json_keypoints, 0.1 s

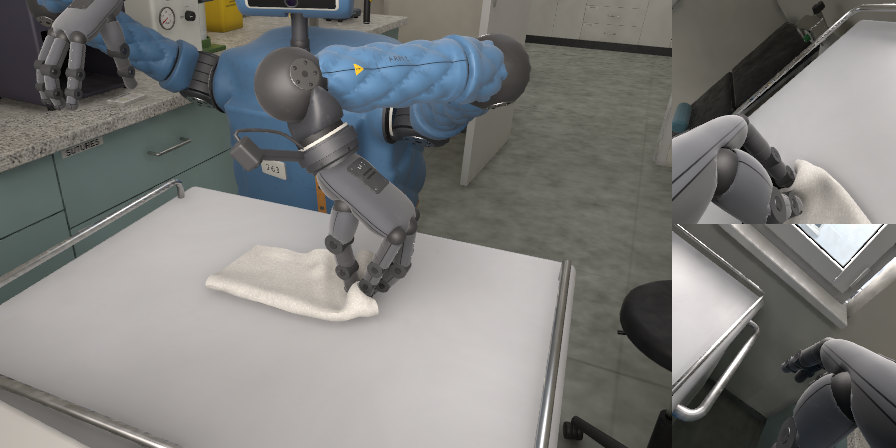R 555 -100 1066, 0 0 -100, 100 0 0, 96, tips 17 -13 122, 29 106 124, 6 107 125, -18 107 121. L 657 372 943, 0 -4 -100, 4 -100 4, 2, tips 16 -29 124, 23 -47 124, 6 -48 125, -13 -47 121. Camera 1128 570 1282, -79 -40 -46, -46 89 2
{"right": {"points": [555.6, -100.2, 1185.8, 497.2, -100.4, 1066.0, 613.2, -100.4, 1065.6], "thumb": [16.8, -12.7, 121.9], "index": [29.1, 105.9, 123.5], "middle": [5.6, 107.0, 124.6], "ring": [-18.0, 106.8, 121.1]}, "left": {"points": [657.7, 376.3, 1062.7, 657.5, 361.0, 943.2, 656.7, 382.7, 942.4], "thumb": [16.2, -29.5, 123.9], "index": [23.5, -47.3, 123.7], "middle": [5.6, -48.0, 125.3], "ring": [-12.6, -47.2, 121.0]}}

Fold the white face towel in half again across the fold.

{"right": {"points": [554.7, -100.7, 1186.3, 496.5, -100.8, 1066.4, 612.5, -100.8, 1066.2]}, "left": {"points": [658.3, 346.6, 1094.9, 658.1, 344.2, 974.5, 657.7, 364.2, 975.8], "thumb": [18.1, -46.1, 119.0], "index": [22.6, -41.1, 121.1], "middle": [5.6, -43.0, 122.8], "ring": [-13.1, -47.8, 121.0]}}
